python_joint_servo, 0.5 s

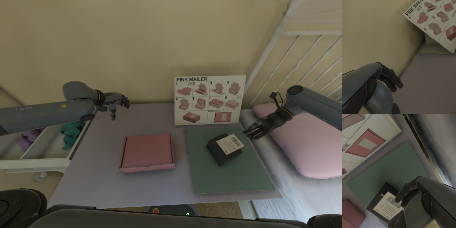R joints 37 84 -46 84 132 -93 71, 456 -356 908, -40 90 -14, 5 -13 -99, 40, tips 16 19 124, 26 75 125, 6 75 125, -15 75 121. L joints 51 103 -69 131 62 -29 39, 535 283 934, 8 -3 -100, -92 39 -9, 77, tips 12 16 120, 26 -76 125, 6 -79 125, -15 -74 121. Torso joints 614. Base. Head 3 48. Camera 129 4 1367, 67 4 -74, 5 -100 0
right.servo_j([0.642, 1.462, -0.801, 1.464, 2.309, -1.631, 1.236])
right.gripper.move(0.040)
right.move_thumb(0.016, 0.019, 0.124)
right.move_index(0.026, 0.075, 0.125)
right.move_middle(0.006, 0.075, 0.125)
right.move_ring(-0.015, 0.075, 0.121)
left.servo_j([0.897, 1.792, -1.203, 2.284, 1.074, -0.507, 0.685])
left.gripper.move(0.077)
left.move_thumb(0.012, 0.016, 0.120)
left.move_index(0.026, -0.076, 0.125)
left.move_middle(0.006, -0.079, 0.125)
left.move_ring(-0.015, -0.074, 0.121)
torso.move(0.614)
base.move(0.000, 0.000, 0.000)
head.move(0.052, 0.839)

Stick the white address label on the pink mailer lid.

right.servo_j([0.598, 1.380, -0.830, 1.419, 2.244, -1.568, 1.189])
right.move_thumb(0.016, 0.018, 0.124)
right.move_index(0.026, 0.075, 0.124)
right.move_ring(-0.015, 0.076, 0.121)
left.move_index(0.027, -0.076, 0.125)
left.move_middle(0.006, -0.079, 0.126)
head.move(0.055, 0.838)
